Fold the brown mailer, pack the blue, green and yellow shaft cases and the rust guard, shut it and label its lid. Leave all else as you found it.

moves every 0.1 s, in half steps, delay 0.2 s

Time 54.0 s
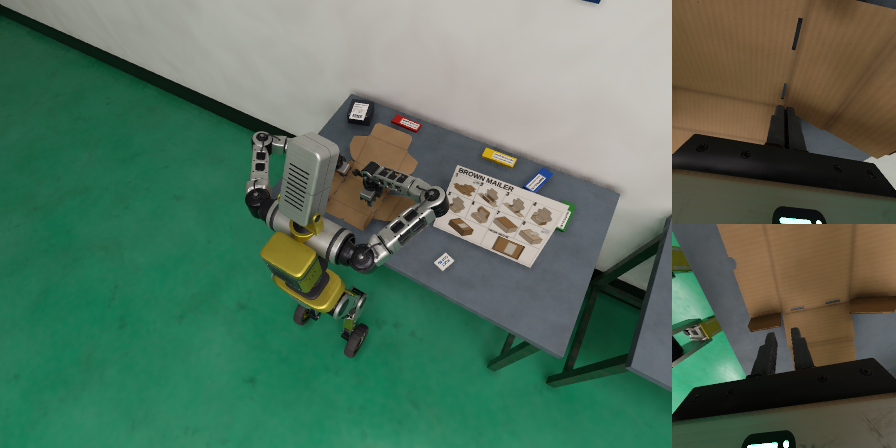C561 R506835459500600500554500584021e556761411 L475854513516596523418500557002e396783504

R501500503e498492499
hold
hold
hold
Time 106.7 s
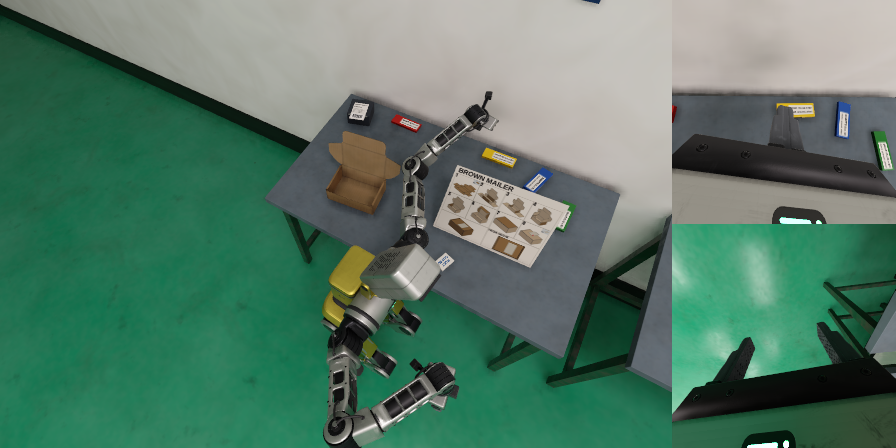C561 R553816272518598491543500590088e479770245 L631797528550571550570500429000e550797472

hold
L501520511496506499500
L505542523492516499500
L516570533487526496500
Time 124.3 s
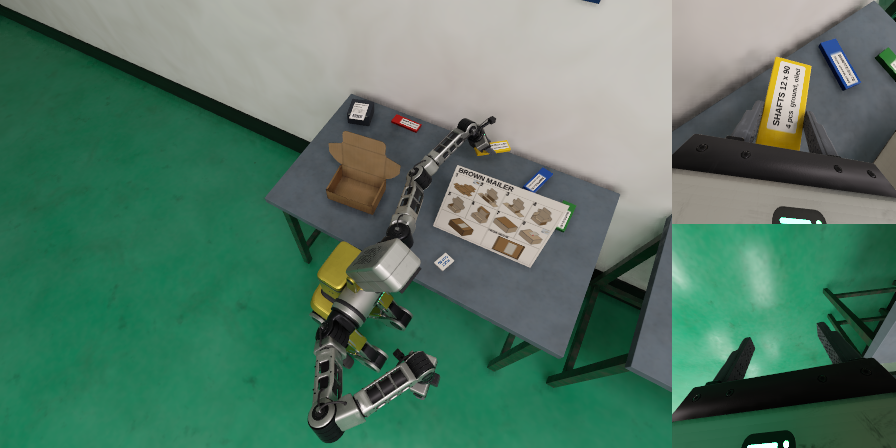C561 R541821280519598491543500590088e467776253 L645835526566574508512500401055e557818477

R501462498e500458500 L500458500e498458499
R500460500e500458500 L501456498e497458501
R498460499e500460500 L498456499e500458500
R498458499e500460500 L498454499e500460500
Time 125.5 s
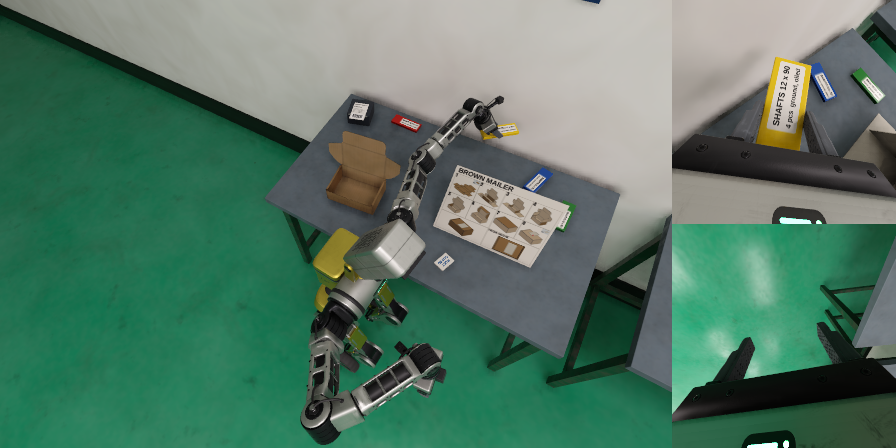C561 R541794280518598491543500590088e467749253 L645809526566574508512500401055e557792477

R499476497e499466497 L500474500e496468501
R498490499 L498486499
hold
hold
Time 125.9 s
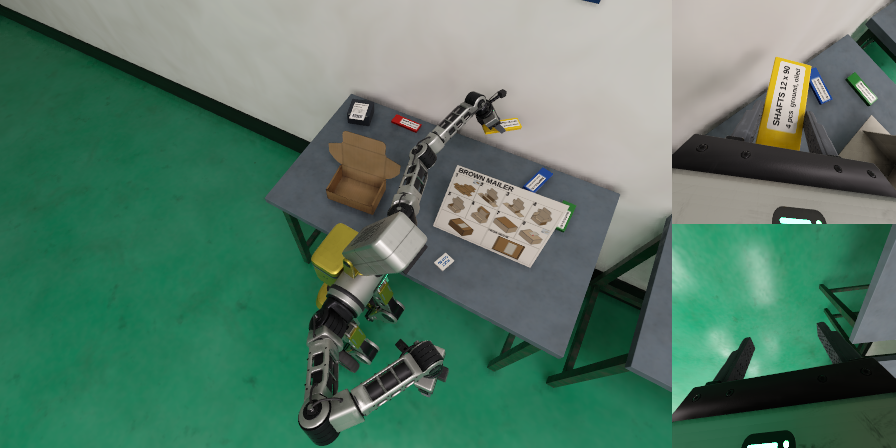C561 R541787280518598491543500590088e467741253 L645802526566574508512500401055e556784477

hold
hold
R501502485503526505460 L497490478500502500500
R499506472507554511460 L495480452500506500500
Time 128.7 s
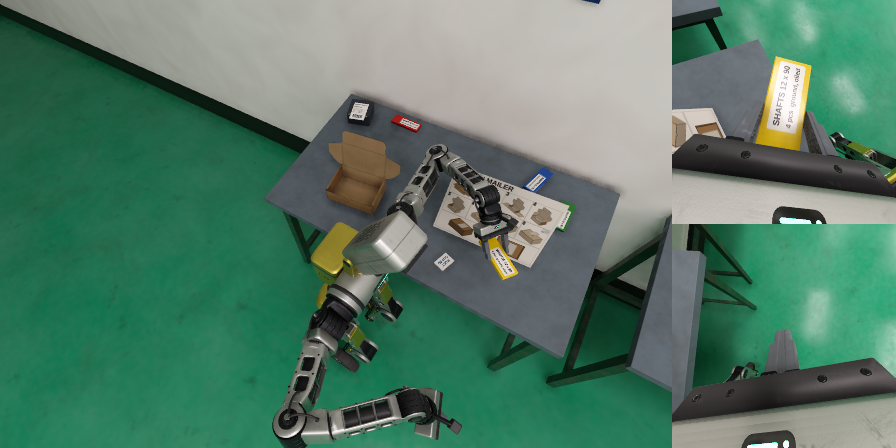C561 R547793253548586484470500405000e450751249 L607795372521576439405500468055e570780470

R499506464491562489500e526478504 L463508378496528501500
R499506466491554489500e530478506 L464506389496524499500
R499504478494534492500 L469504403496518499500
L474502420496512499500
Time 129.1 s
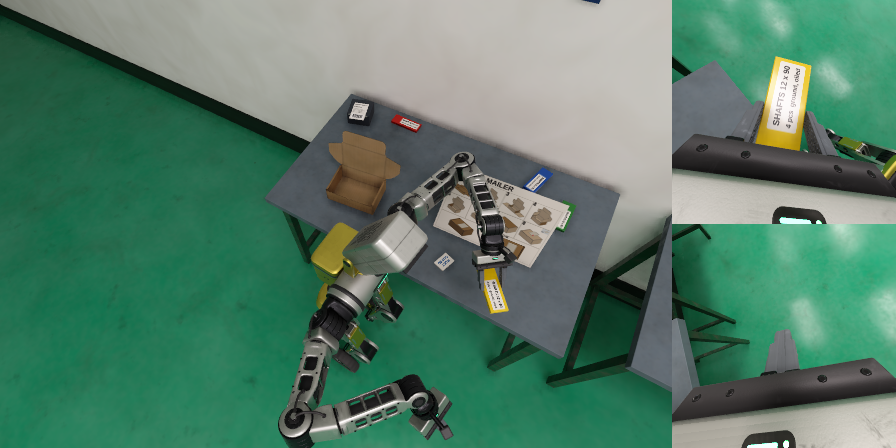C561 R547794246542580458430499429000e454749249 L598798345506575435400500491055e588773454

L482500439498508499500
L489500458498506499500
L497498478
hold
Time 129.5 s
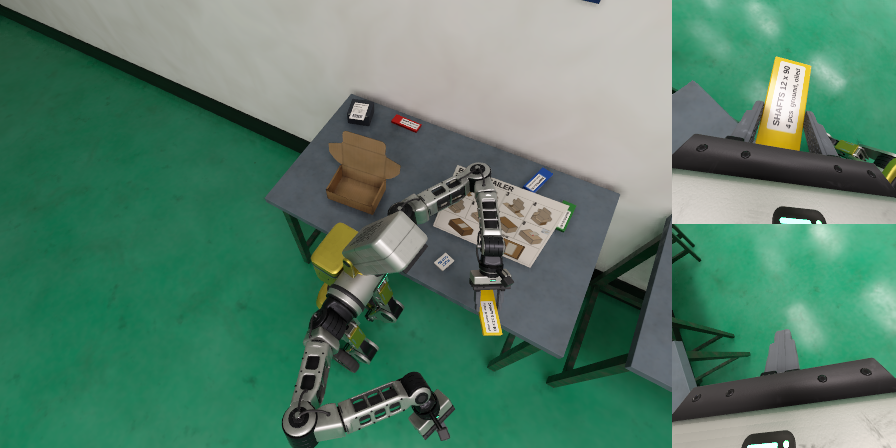C561 R547795244540579453423500436000e456747250 L593800330500575434400500500055e598770439

hold
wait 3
L501496498
hold
L500496500
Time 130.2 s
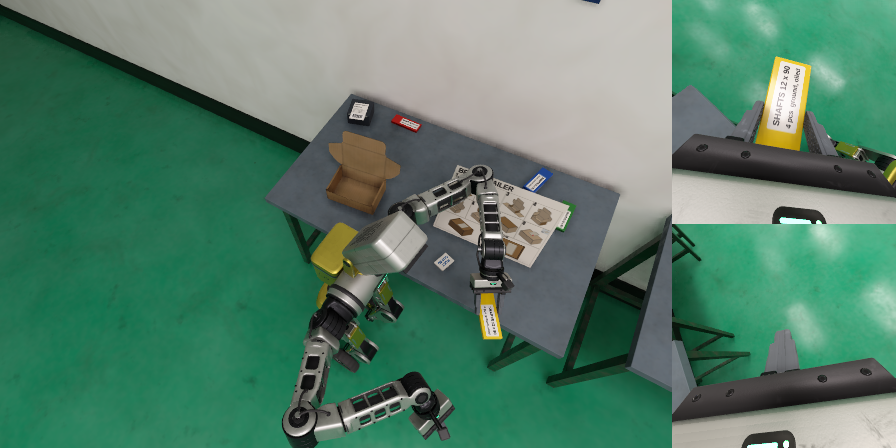C561 R547795244540579453423500436000e456747250 L592800328500575433400500500055e599770436

hold
hold
hold
B505500499
B512500498
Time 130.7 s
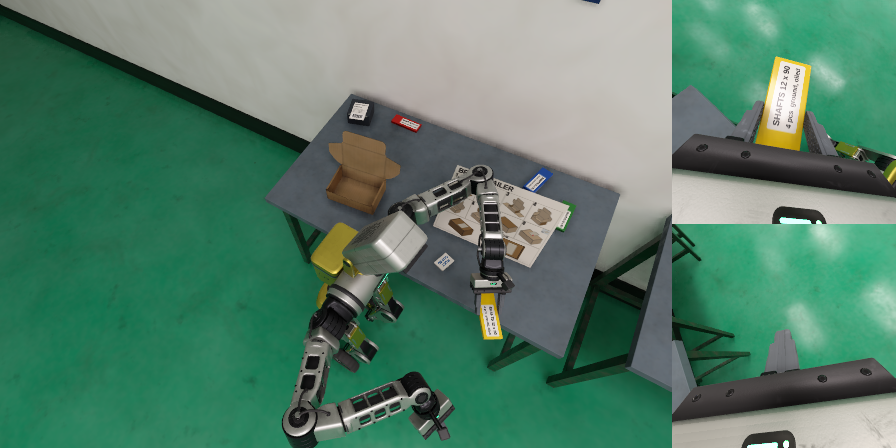C561 R547795244540579453423500436000e456747250 L593799328500575433400500500055e599769436

B521500496
B529500494
B538500492
B545500491
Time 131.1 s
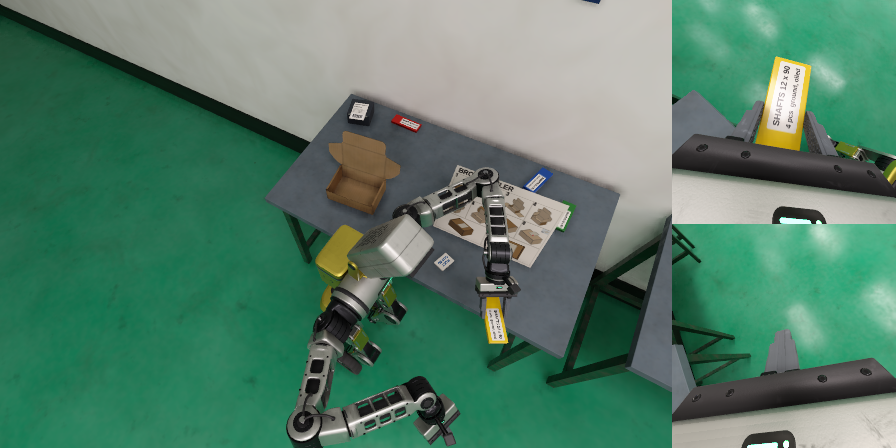C561 R551795240539579452423500437000e459747247 L597799324499574433400500501055e603769432

B551499490
B557499489
B562499488
B565499487
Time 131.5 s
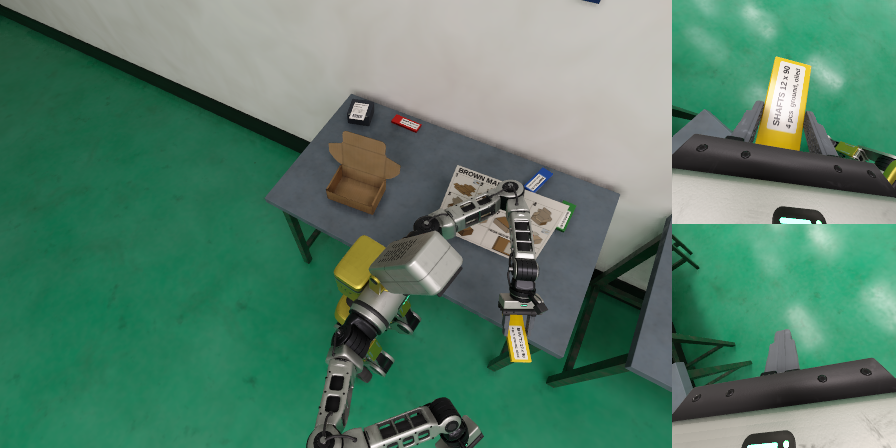C561 R564795226538579451421500439000e471747237 L612799309497575433400500504055e620769418

B568499486
B570499486
B571499486
B570499486
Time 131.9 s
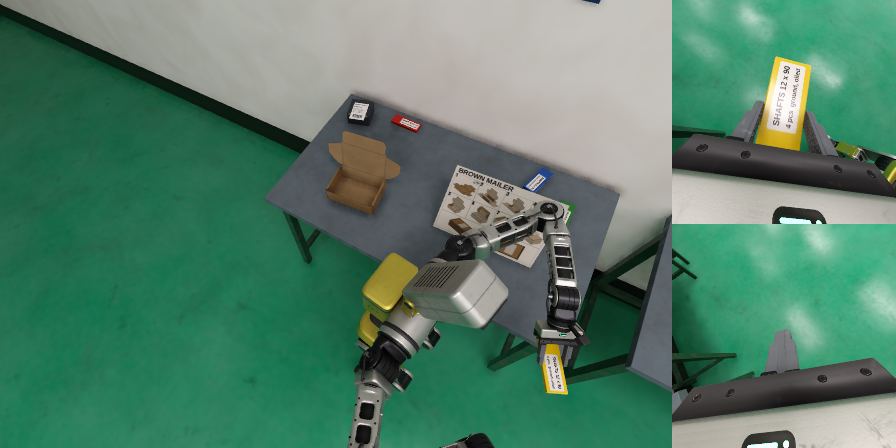C561 R581795206536579450419500442000e488747221 L633799287495575434400500508055e644769396

B569500486
B567500487
B563499488
B558499489
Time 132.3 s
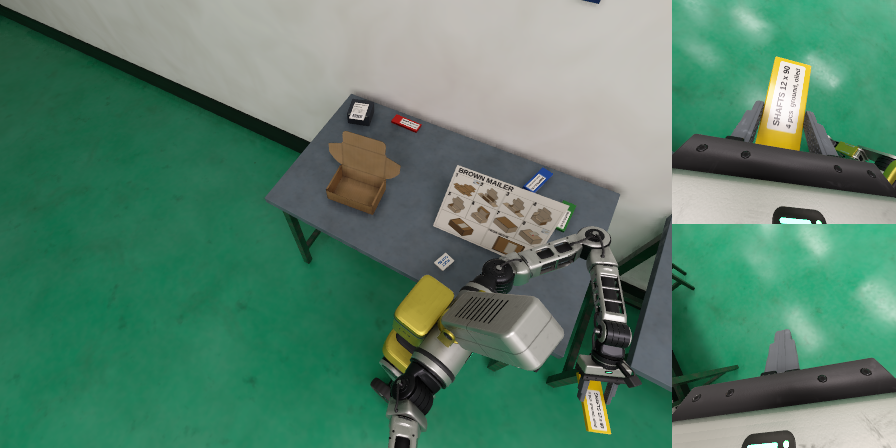C561 R598795185534579448416500446000e507747203 L654799262492575434401500512055e670769372

B552499489
B546500490
B539500492
B532500494
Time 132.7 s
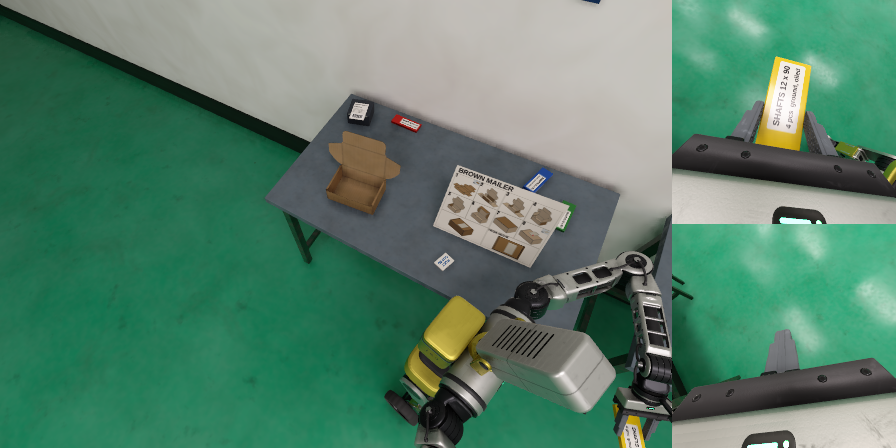C561 R612795166532579447414500448000e521747187 L670799242490575434401500516055e690769350

B524500496
B515500497
hold
B501500501
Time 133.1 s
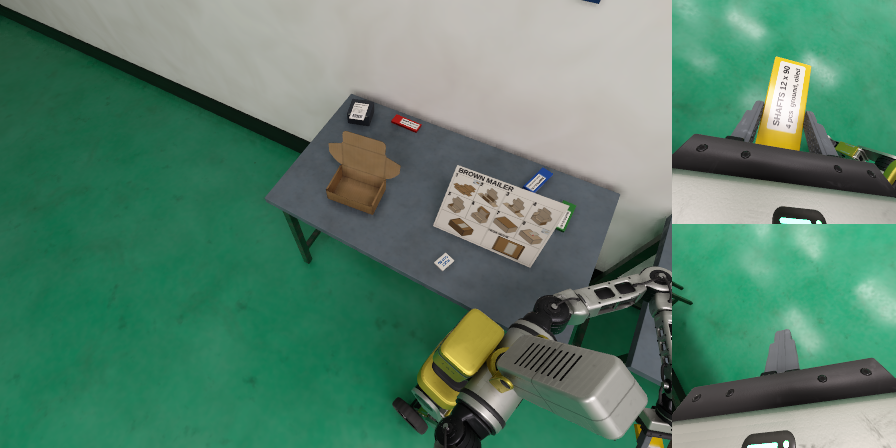C561 R619795157531579447413500450000e530747178 L678799232488575435401500517055e702769338

B500500505
B500500510
B501500514
B501500518
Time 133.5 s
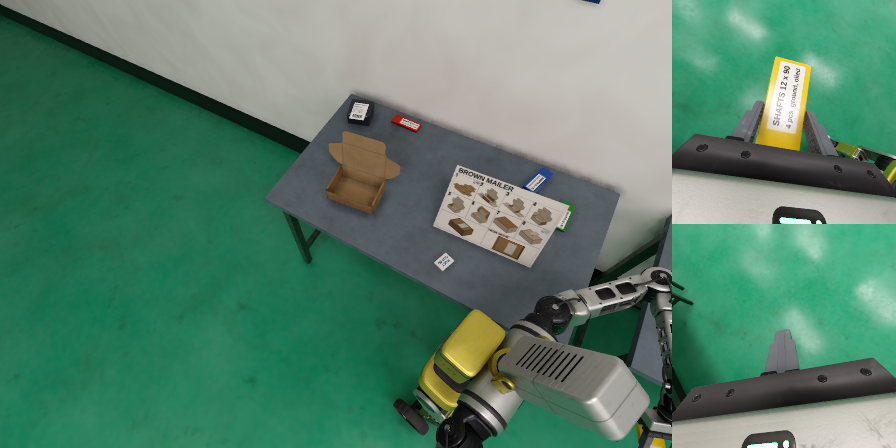C561 R620795157532579447414500449000e531747177 L679799232489575434401500516055e703769337

B501500522
B501500526
B501500530
R502500501 B501500534
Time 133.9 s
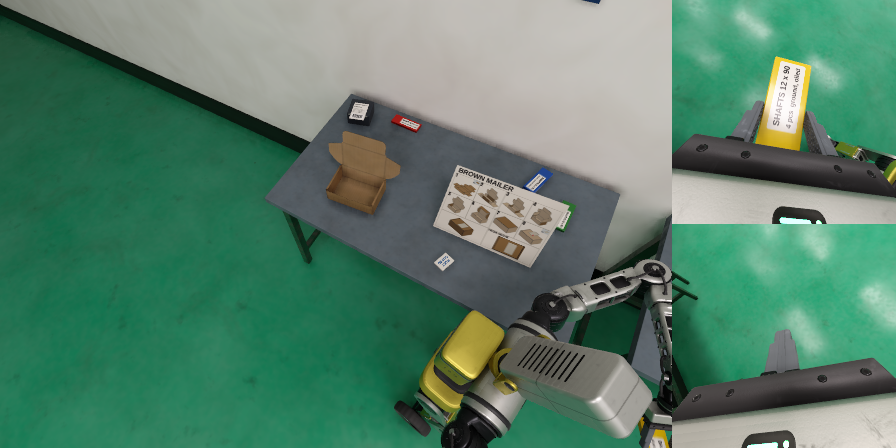C561 R628795159535579449417500444000e537747174 L682799238493575434401500511055e700769343

L501498503 B501500538
B501500542
B501500546
B501500549
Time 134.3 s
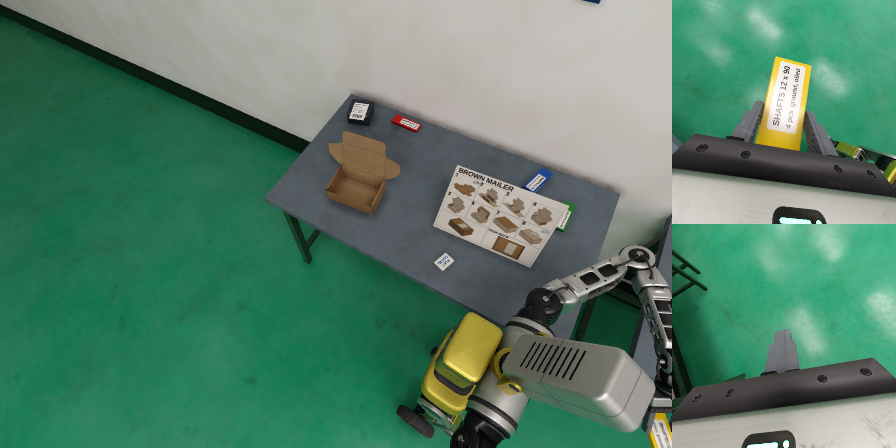C561 R642795164540579453423500436000e549747170 L688799249500575433400500500055e694769355

B501500552
B501500555
B502500559
B502500562
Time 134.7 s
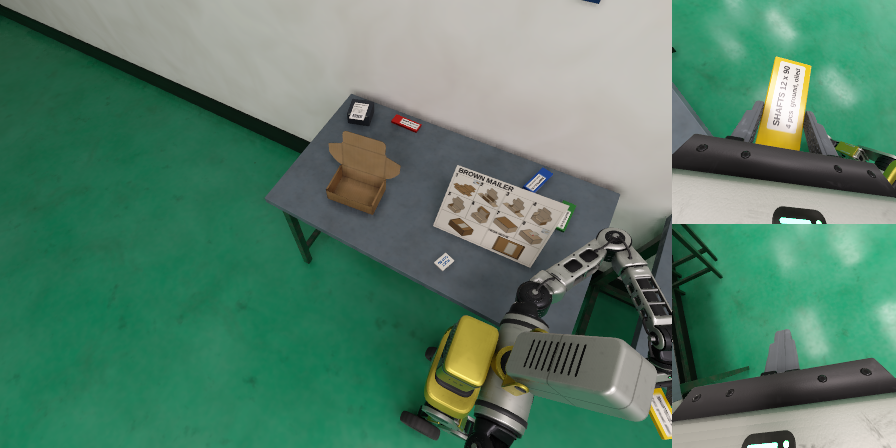C561 R661795174546579459434500425000e568747166 L693799265510575434401500485055e684770370

B502500565
R499498502 B501500568
R499498502 B502500570
B502500572
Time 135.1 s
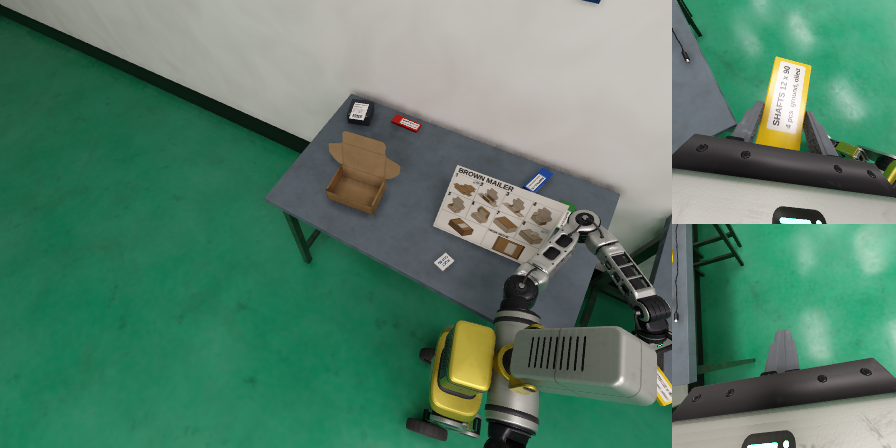C561 R682795191553579469449500414000e591747165 L696799285522575437406500466055e668770387

B502500575
R500500500 B502500578
L497498501 B502501579
B502501581
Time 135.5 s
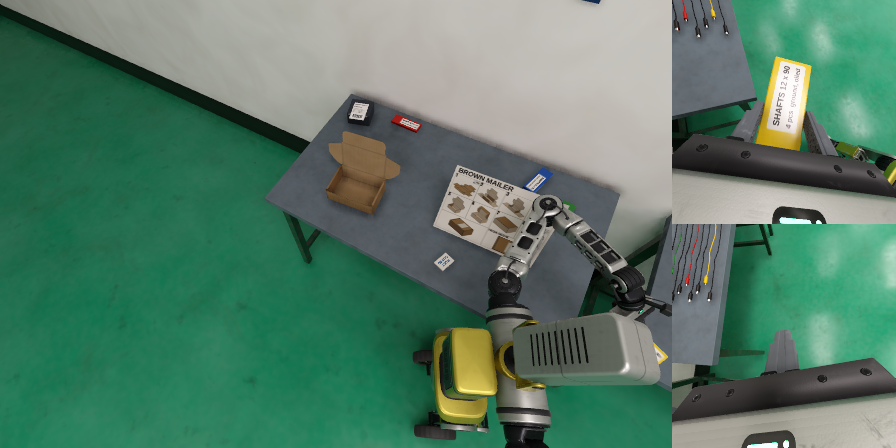C561 R702795215559579481470500405000e619747169 L695799310536575444416500446055e645770402

B502500582
B502500584
B502500585
B502500586
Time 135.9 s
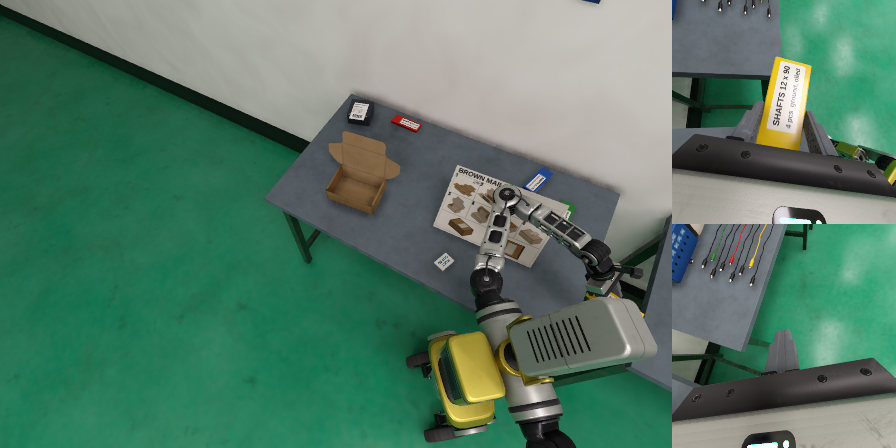C561 R717795246561579496494500400000e647747181 L687799336548575454431500427055e616770414

R499500502 L499498502 B502500587
B502500587
B502500588
B502500588
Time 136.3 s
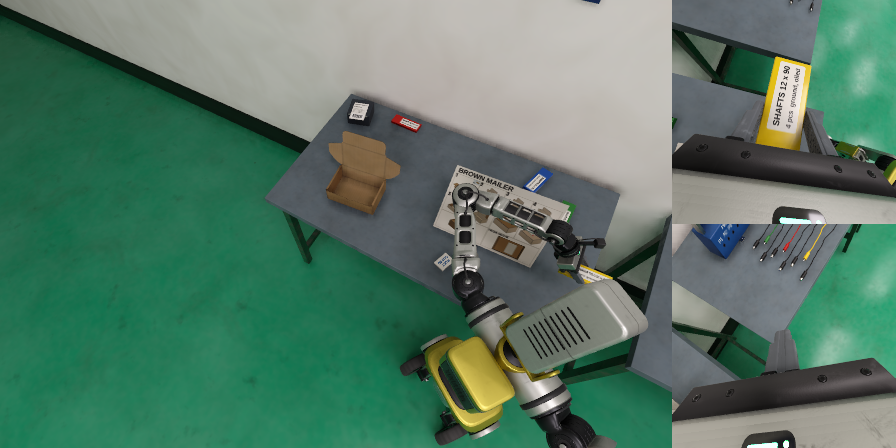C561 R724795281560579512520500402000e674747201 L672799361559575468452500412055e584770418

B503500588
B503500588
B502500588
B502501587
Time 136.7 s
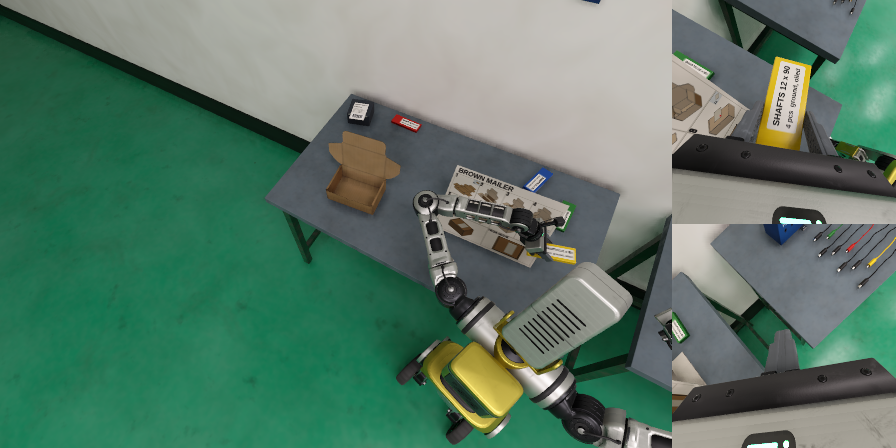C561 R722795318555579528545500411000e694747228 L651799382565575485477500403055e551770413

B502501586
B502500585
B502500584
B502500583
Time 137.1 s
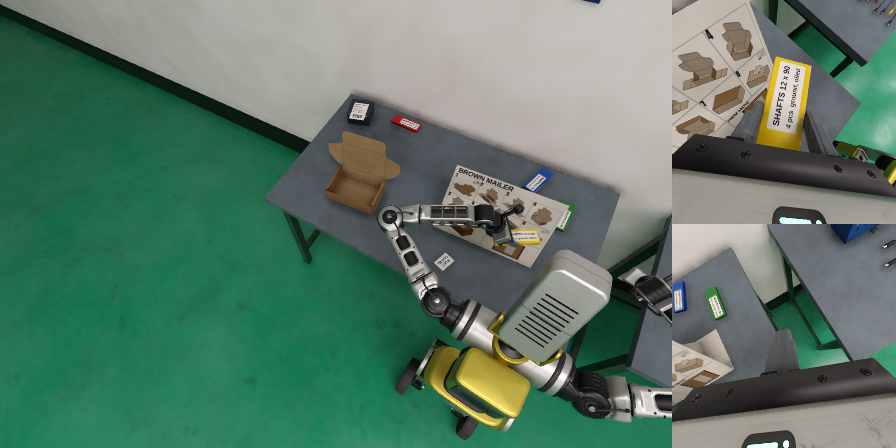C561 R710795353546579541567500425000e707747258 L625799396567575502503500400055e520770400

B502500581
B502500579
B502500577
B502500575
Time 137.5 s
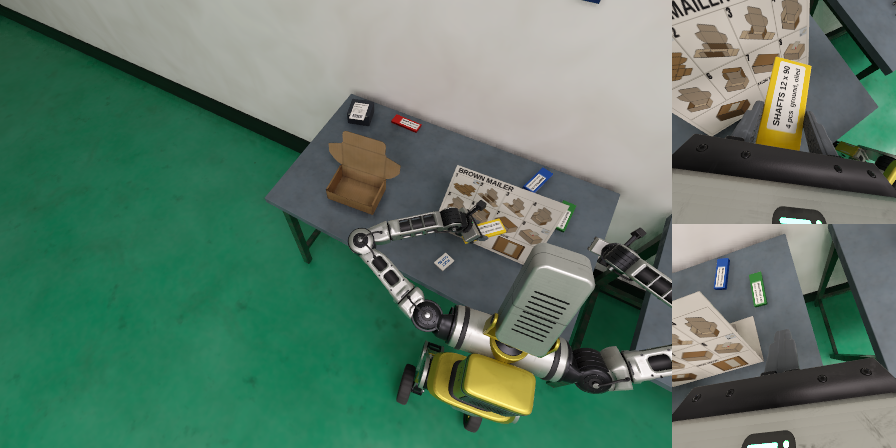C561 R692795382534579551583500444000e712747290 L598799402564575518528500404055e496770380

B502500573
B502500571
B502500568
B502500565
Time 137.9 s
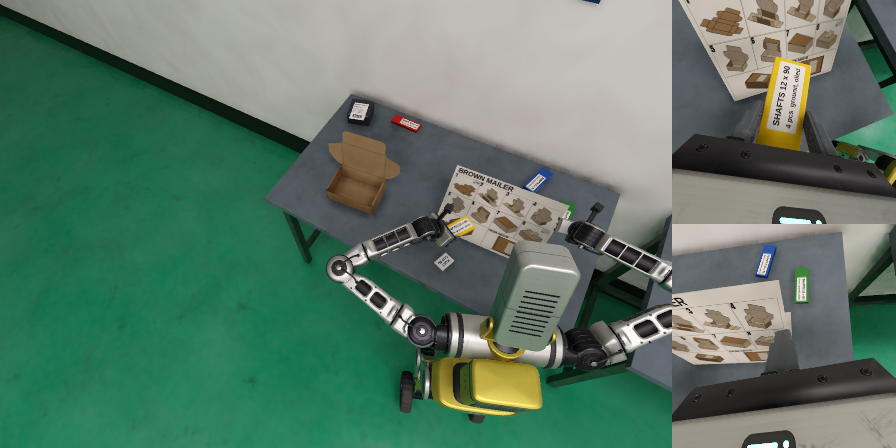C561 R669795404522579558593500464000e709747318 L573799402558575532549500413055e478770358

R503500499 B501500562
B501500559
L503498499 B501501556
B502500553
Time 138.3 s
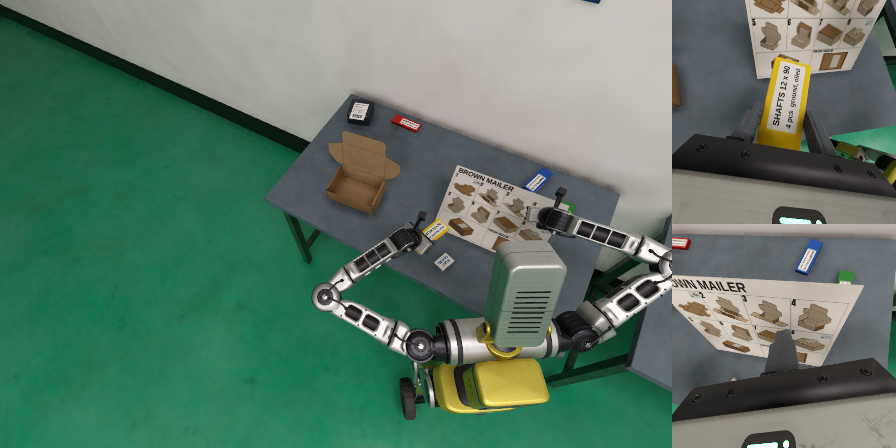C561 R646795418511579561599500483000e701747342 L552799398551575543565500424055e467770335

B502500550
B501500546
B501500542
R501498498 B501500538
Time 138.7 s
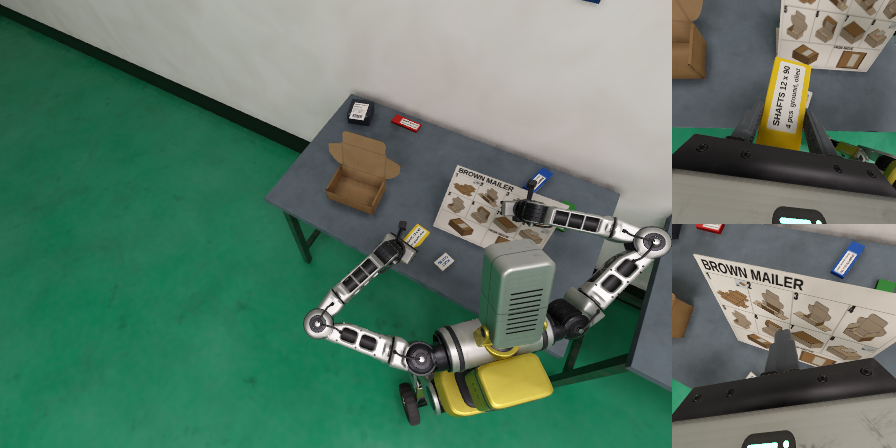C561 R625795426501579562600500499000e692747360 L536799392544575550576500435055e462770316

B501500534
B500500531
B500500527
B501500523
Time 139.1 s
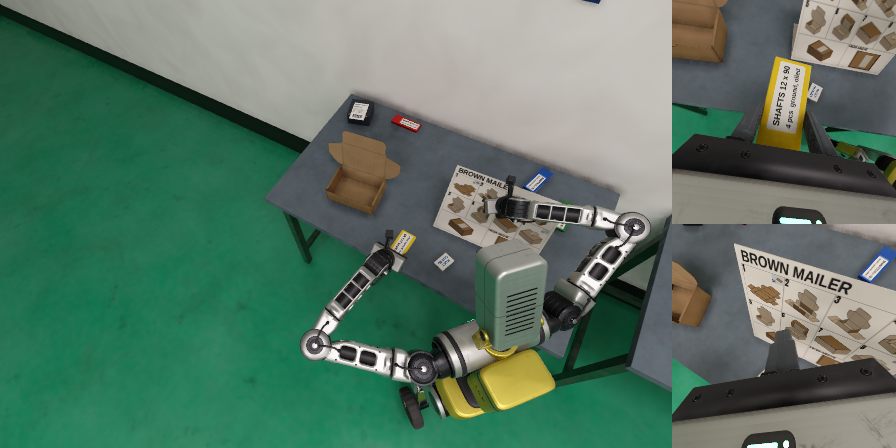C561 R610795429494579561600500510000e683747372 L525799385538575555583500443055e460770301

B501500518
R502500501 L501498503 B500500514
R503500499 B500500510
B500500506
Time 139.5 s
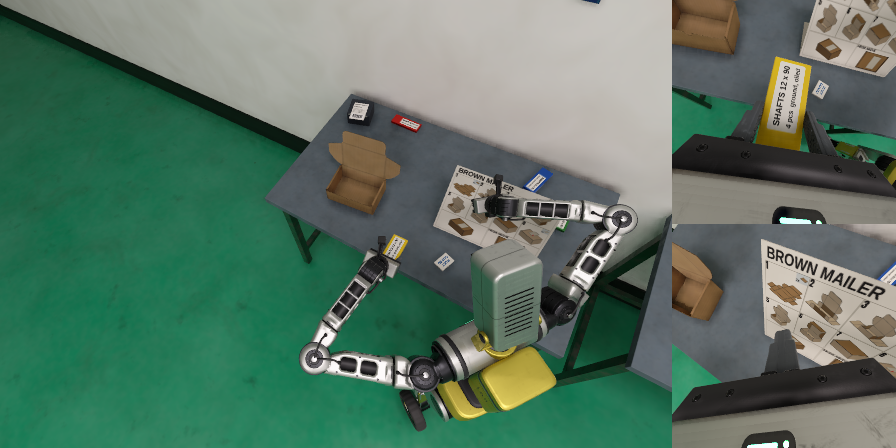C561 R601795431490579561599500516000e677747379 L519799381534575557586500449055e459770292

hold
hold
hold
B502500500
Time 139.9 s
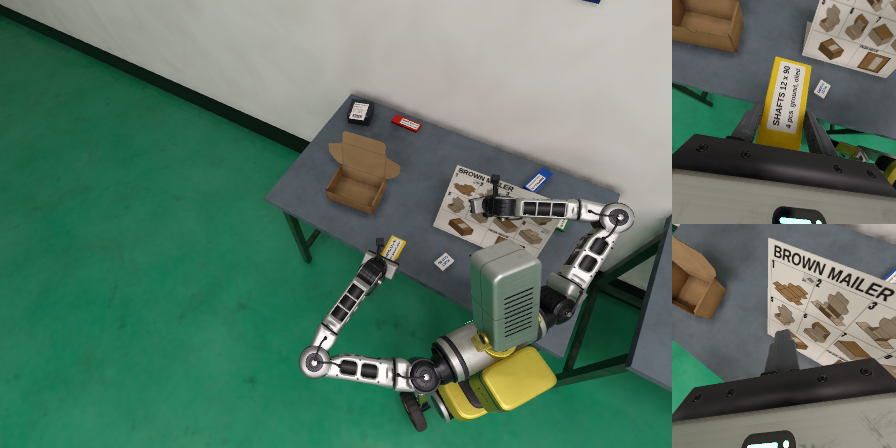C561 R599795431489579561598500518000e676747381 L518799380533575558587500450055e459770290

B509500500
B517500500
B518500500
hold
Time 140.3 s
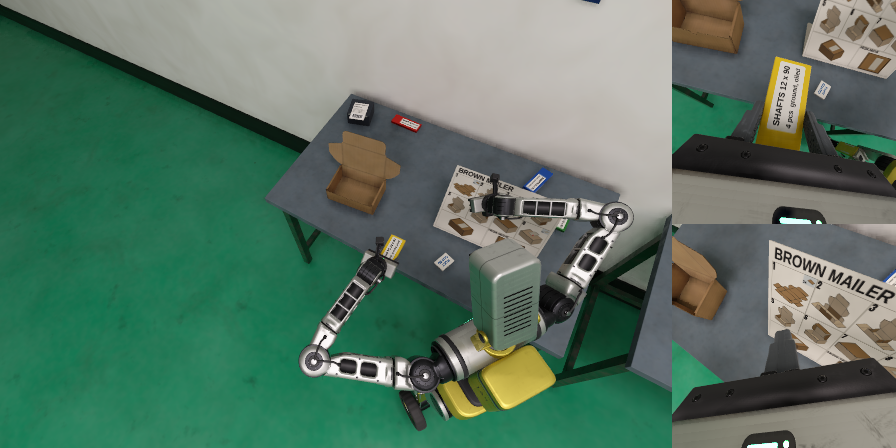C561 R599795432489579561598500518000e675747382 L517799382533574558587500450055e459770291

hold
hold
hold
hold
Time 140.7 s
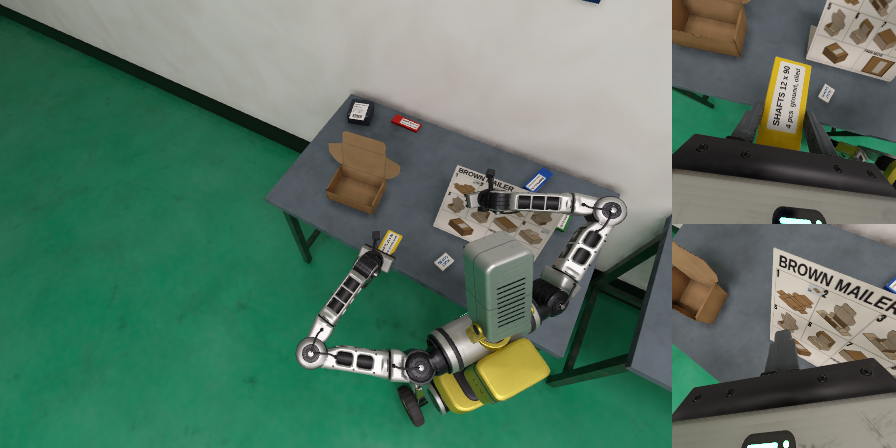C561 R597795436489579561598500518000e673748386 L516799386533575558587500450055e457770295

hold
hold
R518490510502498501500e518518496
R536480525504496501500e535536491
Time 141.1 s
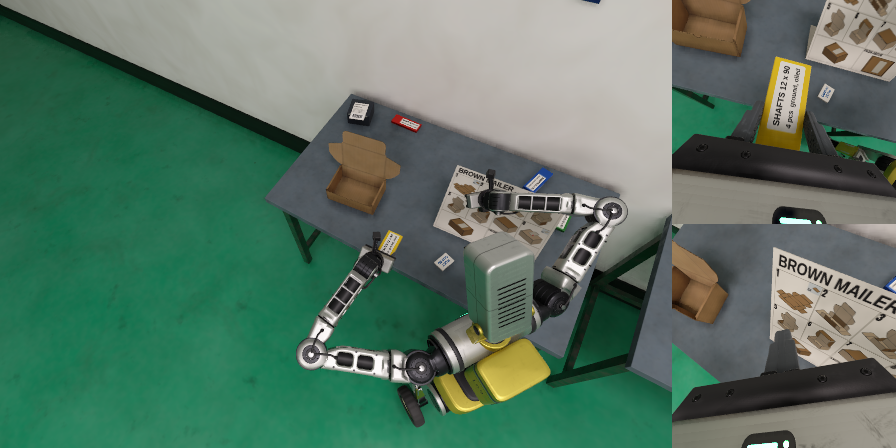C561 R597795436489579561598500518000e673747386 L516799386533575558587500450055e457770295

R559470543506492502500
R578462556508488503500
R592462567511486504500
R597468575515484505500
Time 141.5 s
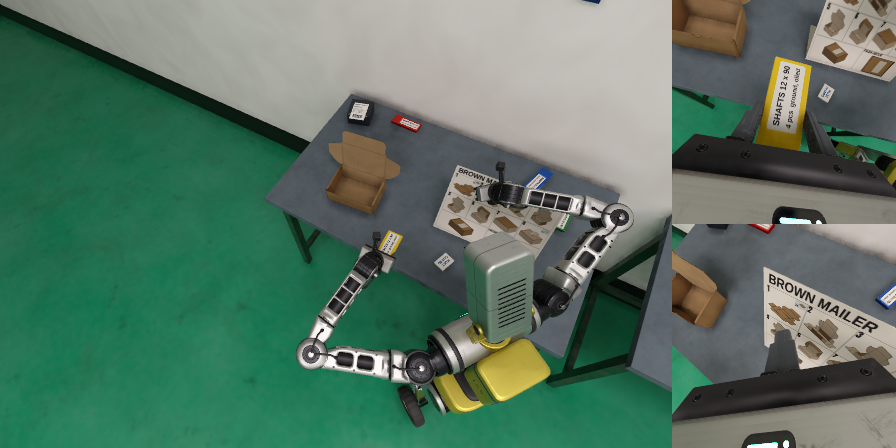C561 R606790443485577562598500522000e680754384 L516799386533575558587500450055e457769295

R602482581517482506500
R603494583519482506500
R601506582519486506500
R601518582519488506500
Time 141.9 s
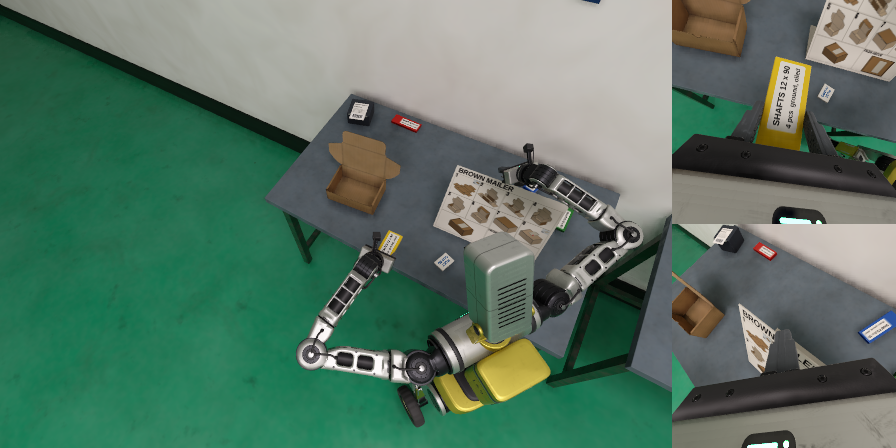C561 R628784459474569568594502534000e691767376 L516799386533575558587500450055e457770295

R602526581517492506500
R605532577515496505500
R606540567515500505500
R607546557515502505500
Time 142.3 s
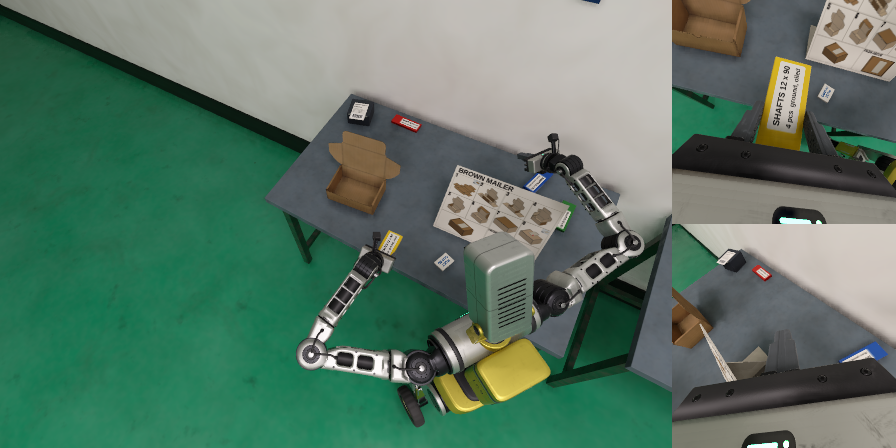C561 R650789477465558573591502541000e695775372 L516799386533575558587500450055e457770295

R604550541513504504500
R598552529510506501500
R583550517506506500500
R566542512504506499500
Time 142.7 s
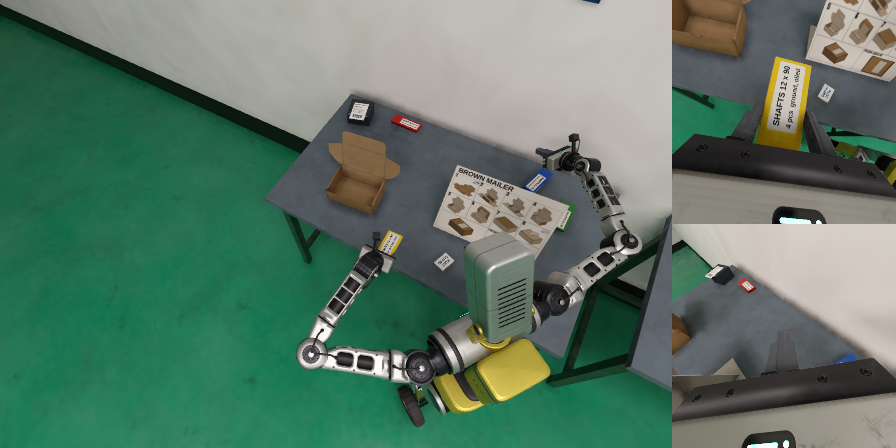C561 R673799488465550579592501540000e695777372 L516799386533575558587500450055e457769295

R549532506504504499500
R535524503
R519512500
R504504499
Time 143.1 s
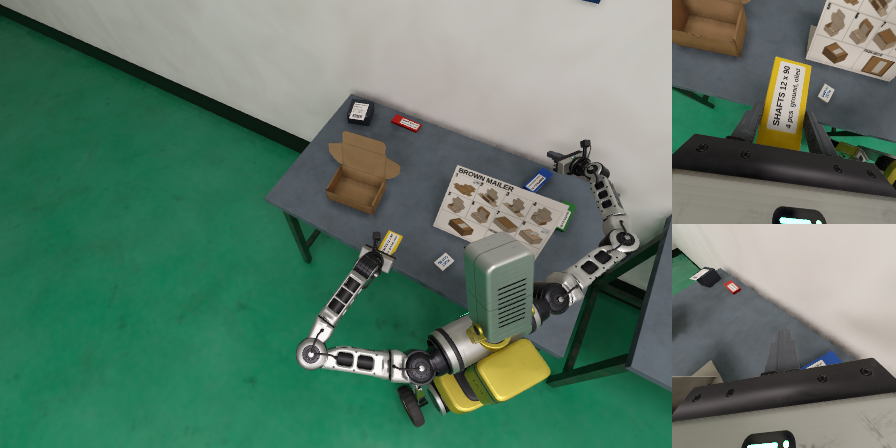C561 R686807490468547582593500537000e694778373 L516799386533575558587500450055e457769295

hold
hold
R500502500 L500502500
R500510500e500510500 L500510500e500512500
R500524500e500524500 L501522498e500524500
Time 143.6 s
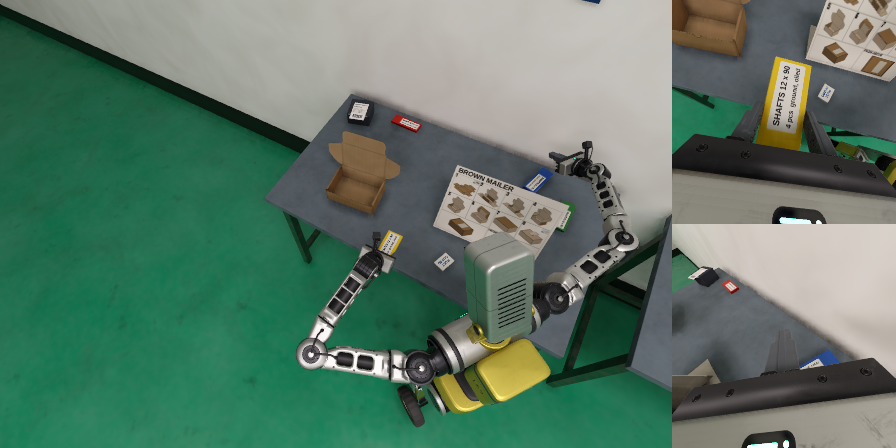C561 R688808490468547582593500537000e694778373 L516799386533575558587500450055e457769295

R500536500e500534500 L501532498e501534498
R500544500e500538500 L500542500e501540498
R500548500e499542502 L500548500e501544498
R500548500e499544502 L500548500e500546500
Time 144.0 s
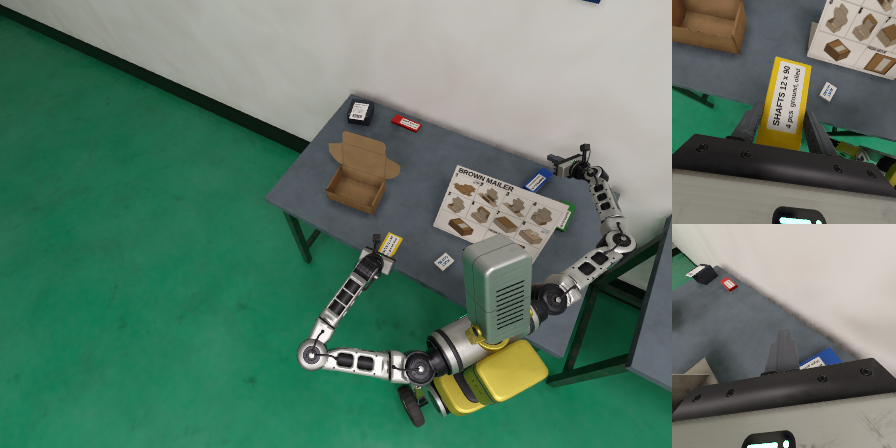C561 R688813490468547582593500537000e694782373 L516804386533575558587500450055e457774295

R500544500e500544500 L500542500e500544500
R500542500e500542500 L501538498e500542500
R500542500e500540500 L501538498e501540498
R500542500e500540500 L498540499e501542498
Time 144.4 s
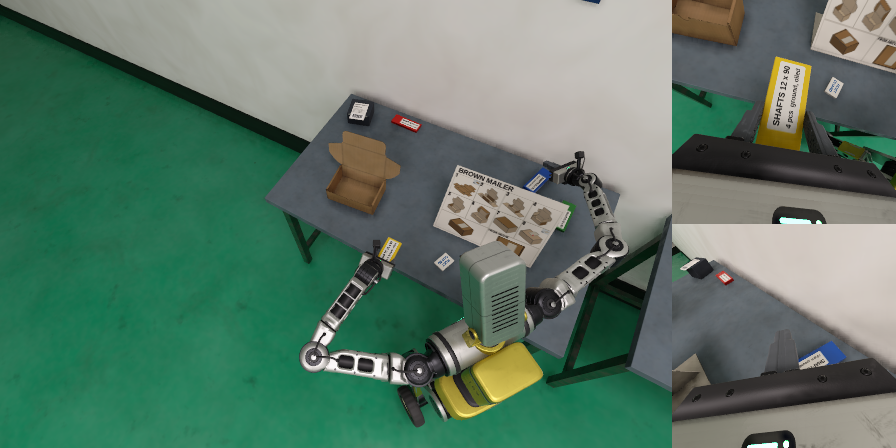C561 R688822490468547582593500537000e694791373 L516814386533575558587500450055e457784295

R500542500e500544500 L498542499e500542500
R500542500e500544500 L500542500e500542500
R503538499e501540498 L501536498e500540500
R502536501e500538500 L501534498e500538500
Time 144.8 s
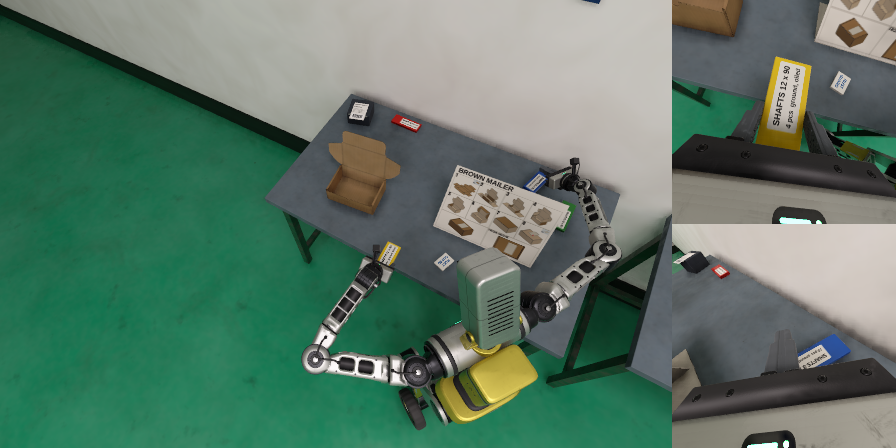C561 R687833490468547582593500537000e694800374 L516824386533575558587500450055e457793295

R500538500e500536500 L500534500e500536500
R500534500e500534500 L500532500e500534500
R500530500e501532498 L500530500e500532500
R500530500e501532498 L501528498e500530500
